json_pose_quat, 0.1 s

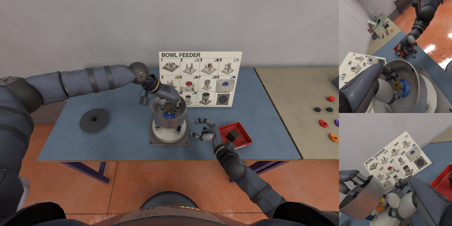R 434 -113 124, 47 82 -31, 87 -50 -1, 46, tips 15 17 124, 24 77 126, 6 77 125, -10 40 66, -21 39 59. L 501 -1 167, 1 1 -100, -8 100 1, 21, tips 15 -27 125, 24 -63 126, 6 -62 125, -10 -43 56, -22 -42 50. Base. Head 0 55. Camera 121 0 680, 57 0 -82, 0 -100 0
{"right": {"position": [0.434, -0.113, 0.124], "rotation": [0.296, -0.703, -0.404, -0.505], "gripper": 0.046, "thumb": [0.015, 0.017, 0.124], "index": [0.024, 0.077, 0.126], "middle": [0.006, 0.077, 0.125], "ring": [-0.010, 0.040, 0.066], "little": [-0.021, 0.039, 0.059]}, "left": {"position": [0.501, -0.001, 0.167], "rotation": [0.004, -0.040, 0.999, 0.003], "gripper": 0.021, "thumb": [0.015, -0.027, 0.125], "index": [0.024, -0.063, 0.126], "middle": [0.006, -0.062, 0.125], "ring": [-0.010, -0.043, 0.056], "little": [-0.022, -0.042, 0.050]}, "base": [0.000, 0.000, 0.000], "head": [-0.001, 0.959]}

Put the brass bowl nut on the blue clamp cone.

{"right": {"gripper": 0.045, "ring": [-0.010, 0.040, 0.065]}, "left": {"position": [0.501, -0.002, 0.166], "rotation": [0.002, 0.146, 0.989, 0.002], "gripper": 0.006, "thumb": [0.017, -0.046, 0.119], "index": [0.022, -0.051, 0.122], "middle": [0.006, -0.057, 0.123], "little": [-0.021, -0.041, 0.051]}}
